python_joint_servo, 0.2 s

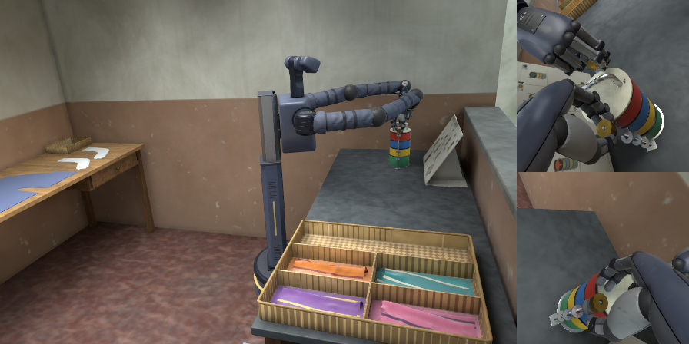R joints 90 2 -75 44 114 -86 -66, 595 59 1010, -1 0 -100, -33 95 1, 42, tips 15 19 124, 24 76 125, 6 76 125, -10 41 66, -21 39 60. L joints 96 20 -96 31 133 -94 -91, 652 185 1006, 0 0 -100, 24 97 0, 16, tips 15 -30 124, 25 -61 125, 5 -63 125, -10 -43 56, -22 -42 51. Torso joints 652. Base. Camera -105 -2141 1630, -4 94 -34, 100 1 -8
right.servo_j([1.564, 0.041, -1.315, 0.765, 1.987, -1.497, -1.161])
right.gripper.move(0.042)
right.move_thumb(0.015, 0.019, 0.124)
right.move_index(0.024, 0.076, 0.125)
right.move_middle(0.006, 0.076, 0.125)
right.move_ring(-0.010, 0.041, 0.066)
right.move_little(-0.021, 0.039, 0.060)
left.servo_j([1.675, 0.354, -1.672, 0.546, 2.324, -1.646, -1.586])
left.gripper.move(0.016)
left.move_thumb(0.015, -0.030, 0.124)
left.move_index(0.025, -0.061, 0.125)
left.move_middle(0.005, -0.063, 0.125)
left.move_ring(-0.010, -0.043, 0.056)
left.move_little(-0.022, -0.042, 0.051)
torso.move(0.652)
base.move(0.000, 0.000, 0.000)

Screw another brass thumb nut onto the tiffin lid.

right.servo_j([1.565, 0.038, -1.318, 0.761, 1.984, -1.496, -1.159])
right.move_thumb(0.015, 0.018, 0.124)
right.move_index(0.023, 0.076, 0.126)
right.move_middle(0.006, 0.075, 0.125)
right.move_ring(-0.010, 0.041, 0.065)
right.move_little(-0.021, 0.039, 0.059)
left.servo_j([1.673, 0.350, -1.672, 0.533, 2.324, -1.650, -1.593])
left.gripper.move(0.002)
left.move_thumb(0.013, -0.047, 0.118)
left.move_index(0.022, -0.052, 0.122)
left.move_middle(0.005, -0.051, 0.120)
